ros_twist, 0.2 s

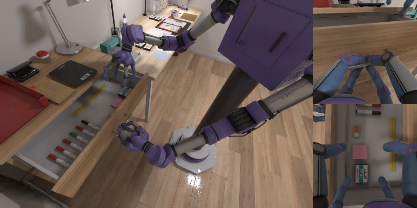R 623 -361 899, 40 24 -88, 0 -96 -26, 127, tips 0 -74 179, 74 0 179, 0 73 179, -73 0 179. L 697 -95 790, 38 -90 -21, -60 -41 69, 14, tips 0 14 177, 10 0 178, -1 -19 178, -19 -2 177. Camera 767 313 1493, -35 -54 -77, -89 44 10

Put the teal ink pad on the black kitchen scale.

right_twist: {linear: {x: 0.000, y: 0.009, z: -0.022}, angular: {x: 0.13, y: 0.25, z: -0.05}}
right_gripper: {position: 0.128}
right_thumb: {thumb_x: 0.000, thumb_y: 0.000, thumb_z: 0.000}
right_index: {index_x: 0.000, index_y: 0.000, index_z: 0.000}
right_middle: {middle_x: 0.000, middle_y: 0.000, middle_z: 0.000}
right_ring: {ring_x: 0.000, ring_y: 0.000, ring_z: 0.000}
left_twist: {linear: {x: 0.000, y: 0.000, z: 0.000}, angular: {x: 0.00, y: 0.00, z: 0.00}}
left_gripper: {position: 0.000}
left_thumb: {thumb_x: 0.000, thumb_y: 0.000, thumb_z: 0.000}
left_index: {index_x: 0.000, index_y: 0.000, index_z: 0.000}
left_middle: {middle_x: 0.000, middle_y: 0.000, middle_z: 0.000}
left_ring: {ring_x: 0.000, ring_y: 0.000, ring_z: 0.000}
